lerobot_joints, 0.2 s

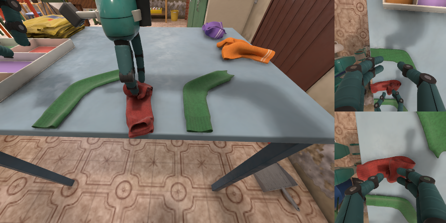R joints 100 20 -90 83 -83 74 -103, 408 70 58, -6 -1 -100, 100 8 -6, 28, tips 0 -23 145, 12 22 146, -12 22 147. L joints 121 75 -123 115 -74 59 50, 410 272 138, 1 0 -100, 100 -3 1, 30, tips 0 24 146, 12 -23 147, -12 -22 147. Torso joints 481. Base. Head 0 49. Camera 186 0 213, 66 0 -75, 0 -100 0
{"right_j1.pos": 99.8, "right_j2.pos": 20.1, "right_j3.pos": -90.5, "right_j4.pos": 82.7, "right_j5.pos": -82.7, "right_j6.pos": 73.8, "right_j7.pos": -103.5, "right_grip.pos": 22, "right_thumb_x.pos": 0.0, "right_thumb_y.pos": -23.0, "right_thumb_z.pos": 145.3, "right_index_x.pos": 11.5, "right_index_y.pos": 22.3, "right_index_z.pos": 146.4, "right_middle_x.pos": -11.5, "right_middle_y.pos": 22.1, "right_middle_z.pos": 146.6, "left_j1.pos": 121.4, "left_j2.pos": 75.3, "left_j3.pos": -122.9, "left_j4.pos": 115.5, "left_j5.pos": -73.7, "left_j6.pos": 59.5, "left_j7.pos": 49.6, "left_grip.pos": 24, "left_thumb_x.pos": 0.0, "left_thumb_y.pos": 24.4, "left_thumb_z.pos": 145.7, "left_index_x.pos": 11.5, "left_index_y.pos": -22.7, "left_index_z.pos": 146.8, "left_middle_x.pos": -11.5, "left_middle_y.pos": -22.4, "left_middle_z.pos": 146.9, "t1.pos": 481.3, "forward.pos": 0.0, "left.pos": 0.0, "turn_left.pos": 0.0, "pan.pos": -0.1, "tilt.pos": 48.8}

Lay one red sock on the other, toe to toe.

{"right_j1.pos": 100.2, "right_j2.pos": 19.1, "right_j3.pos": -88.9, "right_j4.pos": 76.8, "right_j5.pos": -79.9, "right_j6.pos": 76.4, "right_j7.pos": -108.7, "right_grip.pos": 23, "right_thumb_x.pos": 0.0, "right_thumb_y.pos": -23.5, "right_thumb_z.pos": 145.3, "right_index_x.pos": 11.5, "right_index_y.pos": 22.8, "right_index_z.pos": 146.3, "right_middle_x.pos": -11.5, "right_middle_y.pos": 22.2, "right_middle_z.pos": 146.5, "left_j1.pos": 121.4, "left_j2.pos": 75.3, "left_j3.pos": -122.9, "left_j4.pos": 115.5, "left_j5.pos": -73.7, "left_j6.pos": 59.5, "left_j7.pos": 49.6, "left_grip.pos": 24, "left_thumb_x.pos": 0.0, "left_thumb_y.pos": 24.1, "left_thumb_z.pos": 145.3, "left_index_x.pos": 11.5, "left_index_y.pos": -23.1, "left_index_z.pos": 147.0, "left_middle_x.pos": -11.5, "left_middle_y.pos": -22.6, "left_middle_z.pos": 146.8, "t1.pos": 481.2, "forward.pos": 0.0, "left.pos": 0.1, "turn_left.pos": 0.0, "pan.pos": -0.1, "tilt.pos": 48.8}
